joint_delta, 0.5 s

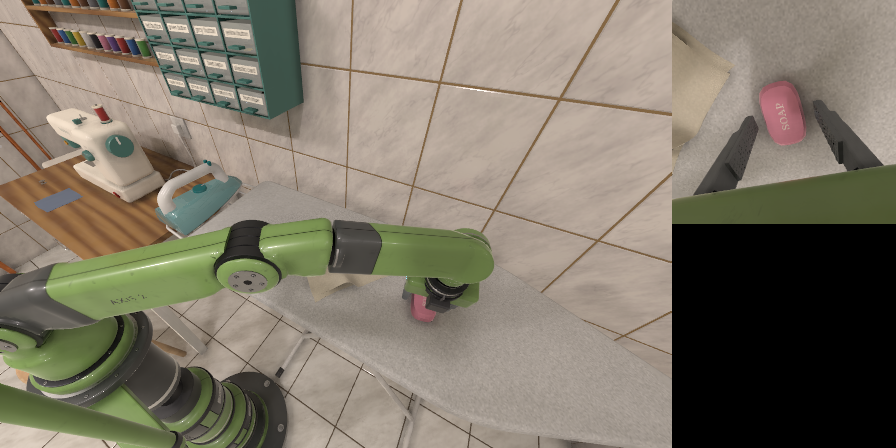R joints 55 71 30 -10 86 -95, 399 -475 906, 27 5 -96, 19 -98 0, 74. Camera 71 -440 1390, 63 35 -70, 49 -87 0

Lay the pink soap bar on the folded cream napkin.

R495531474503495498478
